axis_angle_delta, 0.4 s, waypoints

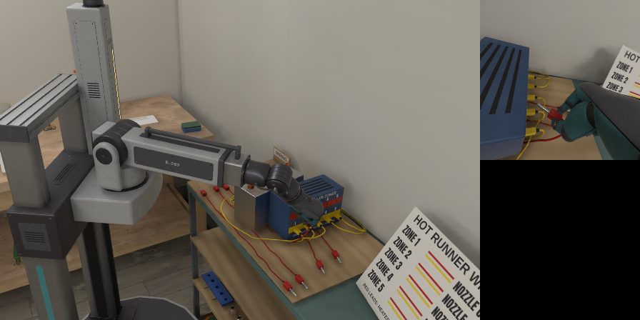R 653 -32 976, -6 23 -97, 100 7 -5, 0, tips 16 41 122, 15 65 123, 7 33 70, -8 29 63, -17 31 56. Base. Camera 555 -1292 1884, -8 87 -48, 99 10 1

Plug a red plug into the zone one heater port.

position: -0.1 0.1 -0.1; rotation: 0.10 -0.05 0.99 16.7; gripper: 0.0; thumb: 0.5 3.7 -2.4; index: 0.8 -4.2 -2.0; middle: 0.0 0.0 0.0; ring: -0.1 0.0 0.0; little: 0.1 0.0 0.0
base: 0.0 0.0 0.0
